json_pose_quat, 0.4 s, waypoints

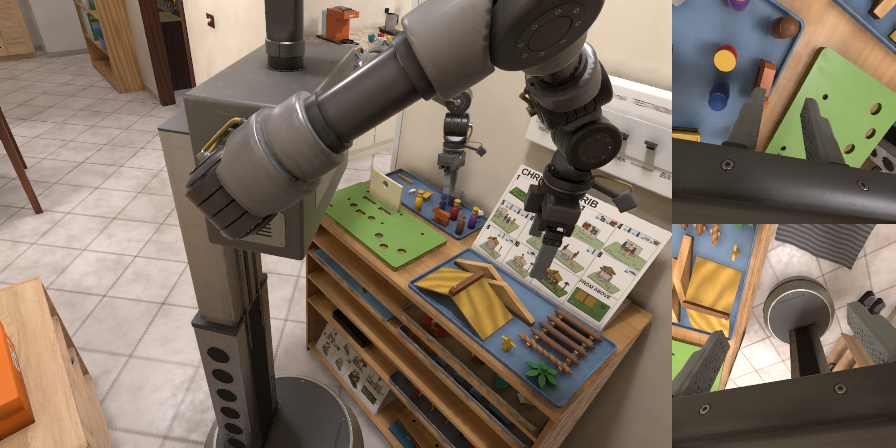R 517 -59 410, 0 0 -100, -11 -99 0, 110. L 404 555 146, 9 -28 -96, -38 -89 23, 34. Base. Camera 295 -686 862, -17 79 -59, 97 24 4
{"right": {"position": [0.517, -0.059, 0.410], "rotation": [0.000, -0.998, 0.055, 0.001], "gripper": 0.110}, "left": {"position": [0.404, 0.555, 0.146], "rotation": [0.131, 0.971, -0.188, 0.069], "gripper": 0.034}, "base": [0.000, 0.000, 0.000]}

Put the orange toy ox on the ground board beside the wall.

{"right": {"position": [0.517, -0.059, 0.409], "rotation": [0.000, -0.998, 0.055, 0.000]}, "left": {"position": [0.395, 0.556, 0.124], "rotation": [0.003, 0.969, -0.249, 0.001]}}
